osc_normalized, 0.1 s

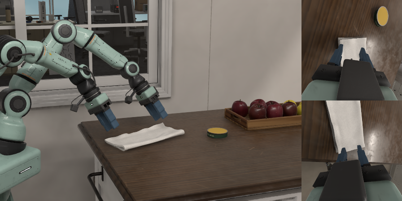R 304 330 75, 50 16 -85, 83 -36 42, 35. L 395 563 66, 53 17 -83, 75 -54 37, 53. Camera 1193 -1156 617, -43 87 -25, 90 44 1

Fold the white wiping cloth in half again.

[0.013, -0.122, 0.067, 0.011, 0.022, -0.033, 0.25, 0.029, 0.006, 0.008, 0.041, 0.025, -0.187, -0.14]
